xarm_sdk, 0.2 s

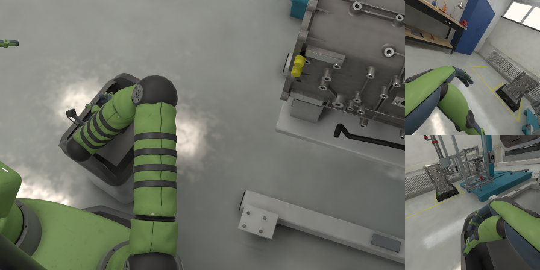R 543 148 544, 47 53 -71, 75 -66 0, 34, tips 15 16 147, 23 65 144, 6 65 144. L 571 405 805, 79 -39 -47, -43 -90 2, 118, tips 15 27 141, 23 -110 144, 6 -110 144. Camera -130 -413 2358, 35 11 -93, 31 -95 0
right.set_servo_cartesian([542.5, 148.2, 543.8, 179.9, -44.8, 48.7])
right.set_gripper_position(243)
right.move_thumb(15.0, 16.3, 147.1)
right.move_index(23.2, 65.3, 144.0)
right.move_middle(6.1, 64.8, 143.9)
left.set_servo_cartesian([571.2, 405.3, 805.1, 177.9, -61.7, -23.7])
left.set_gripper_position(850)
left.move_thumb(15.1, 27.5, 140.9)
left.move_index(23.2, -110.2, 143.8)
left.move_middle(6.1, -110.3, 143.7)

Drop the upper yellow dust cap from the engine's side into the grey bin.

right.set_servo_cartesian([546.9, 136.4, 554.9, 179.9, -44.8, 48.7])
right.set_gripper_position(313)
right.move_thumb(15.0, 11.3, 146.1)
right.move_index(23.2, 70.3, 144.0)
right.move_middle(6.1, 70.8, 143.9)
left.set_servo_cartesian([571.2, 405.3, 805.1, 178.1, -61.7, -23.9])
